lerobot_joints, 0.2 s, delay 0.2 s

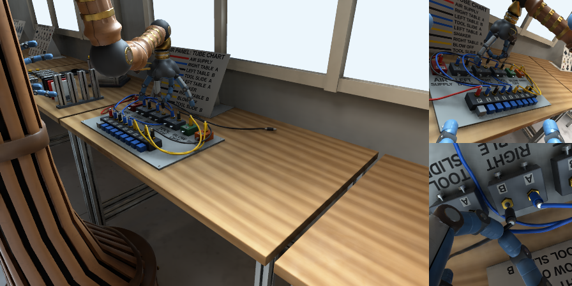R joints 11 6 -47 95 4 -99 11, 491 23 100, 0 0 -100, 90 44 0, 0, tips 0 -9 165, 121 0 174, 0 9 166, -121 0 174. L joints 13 -56 33 98 126 -90 34, 123 298 244, 84 -55 2, -19 -26 95, 195, tips 0 110 179, 110 0 179, 0 -109 179, -109 0 179. Torso joints 622. Camera -220 -1006 505, 63 64 -44, 72 -70 0
{"right_j1.pos": 10.7, "right_j2.pos": 5.9, "right_j3.pos": -47.2, "right_j4.pos": 95.2, "right_j5.pos": 4.2, "right_j6.pos": -99.1, "right_j7.pos": 11.2, "right_grip.pos": 0, "right_thumb_x.pos": 0.0, "right_thumb_y.pos": -9.0, "right_thumb_z.pos": 165.4, "right_index_x.pos": 120.9, "right_index_y.pos": 0.2, "right_index_z.pos": 174.5, "right_middle_x.pos": 0.0, "right_middle_y.pos": 9.4, "right_middle_z.pos": 165.8, "right_ring_x.pos": -120.6, "right_ring_y.pos": 0.2, "right_ring_z.pos": 174.3, "left_j1.pos": 13.0, "left_j2.pos": -55.7, "left_j3.pos": 33.0, "left_j4.pos": 97.8, "left_j5.pos": 125.9, "left_j6.pos": -89.8, "left_j7.pos": 33.5, "left_grip.pos": 100, "left_thumb_x.pos": 0.0, "left_thumb_y.pos": 109.8, "left_thumb_z.pos": 178.6, "left_index_x.pos": 110.1, "left_index_y.pos": 0.0, "left_index_z.pos": 178.6, "left_middle_x.pos": 0.0, "left_middle_y.pos": -109.4, "left_middle_z.pos": 179.4, "left_ring_x.pos": -109.3, "left_ring_y.pos": 0.0, "left_ring_z.pos": 179.3, "t1.pos": 622.5}

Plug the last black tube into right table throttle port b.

{"right_j1.pos": 10.7, "right_j2.pos": 5.9, "right_j3.pos": -47.2, "right_j4.pos": 95.2, "right_j5.pos": 4.2, "right_j6.pos": -99.1, "right_j7.pos": 11.2, "right_grip.pos": 0, "right_thumb_x.pos": 0.0, "right_thumb_y.pos": -1.8, "right_thumb_z.pos": 159.7, "right_index_x.pos": 120.7, "right_index_y.pos": 0.2, "right_index_z.pos": 174.6, "right_middle_x.pos": 0.5, "right_middle_y.pos": -0.6, "right_middle_z.pos": 158.9, "right_ring_x.pos": -120.7, "right_ring_y.pos": 0.2, "right_ring_z.pos": 174.2, "left_j1.pos": 13.0, "left_j2.pos": -55.7, "left_j3.pos": 33.0, "left_j4.pos": 97.8, "left_j5.pos": 125.8, "left_j6.pos": -89.8, "left_j7.pos": 33.5, "left_grip.pos": 100, "left_thumb_x.pos": 0.0, "left_thumb_y.pos": 110.3, "left_thumb_z.pos": 178.7, "left_index_x.pos": 110.2, "left_index_y.pos": 0.0, "left_index_z.pos": 178.5, "left_middle_x.pos": 0.0, "left_middle_y.pos": -109.8, "left_middle_z.pos": 179.2, "left_ring_x.pos": -109.9, "left_ring_y.pos": 0.0, "left_ring_z.pos": 179.5, "t1.pos": 622.5}
